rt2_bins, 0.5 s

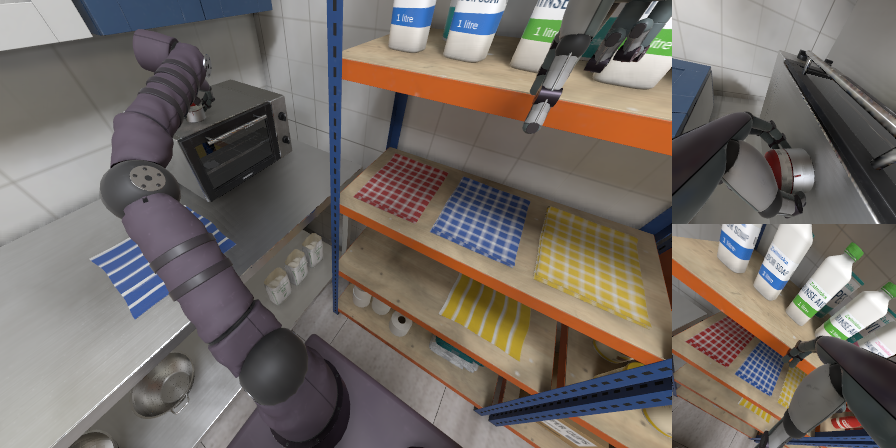R 414 25 891, 0 0 -100, 100 0 0, 114, tips 15 -25 137, 24 109 141, 6 109 141, -9 32 71, -22 32 63. L 415 875 678, -10 60 -79, -99 -17 0, 56, tips 15 -7 140, 24 -78 140, 6 -78 140, -9 -37 58, -23 -36 52. Camera 36 49 1000, 55 39 -74, 58 -82 0

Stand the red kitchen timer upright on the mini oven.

0 128 128 128 128 128 128 0 128 128 128 128 128 128 128 128 128 128 128 128 128 128 128 128 128 128 128 128 128 163 129 127 127 128 128 128 128 128 128 128 128 128 128 128 128
